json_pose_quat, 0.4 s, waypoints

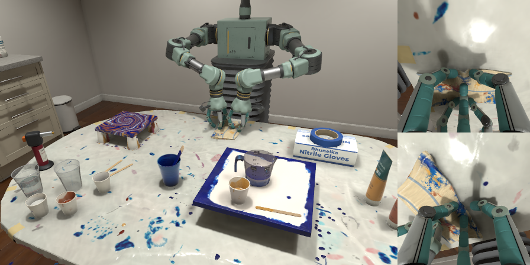R 514 15 766, 0 6 -100, -84 -54 -3, 26, tips 0 -21 147, 19 11 146, -18 11 147. L 509 110 766, 1 -12 -99, 84 54 -6, 27, tips 0 20 146, 19 -11 146, -19 -11 147. Camera 1600 403 1336, -80 -37 -47, -39 92 -4
{"right": {"position": [0.514, 0.015, 0.766], "rotation": [0.027, -0.877, 0.480, 0.016], "gripper": 0.026, "thumb": [0.000, -0.021, 0.147], "index": [0.019, 0.011, 0.146], "middle": [-0.018, 0.011, 0.147]}, "left": {"position": [0.509, 0.110, 0.766], "rotation": [0.035, 0.478, 0.876, -0.051], "gripper": 0.027, "thumb": [0.000, 0.020, 0.146], "index": [0.019, -0.011, 0.146], "middle": [-0.019, -0.011, 0.147]}}

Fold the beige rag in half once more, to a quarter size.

{"right": {"position": [0.513, 0.020, 0.762], "rotation": [0.028, -0.877, 0.480, 0.017], "gripper": 0.012, "thumb": [0.000, -0.012, 0.147], "index": [0.014, 0.008, 0.147], "middle": [-0.011, 0.006, 0.147]}, "left": {"position": [0.509, 0.109, 0.762], "rotation": [0.034, 0.478, 0.876, -0.052], "gripper": 0.013, "thumb": [0.000, 0.013, 0.147], "index": [0.013, -0.008, 0.147], "middle": [-0.012, -0.007, 0.147]}}
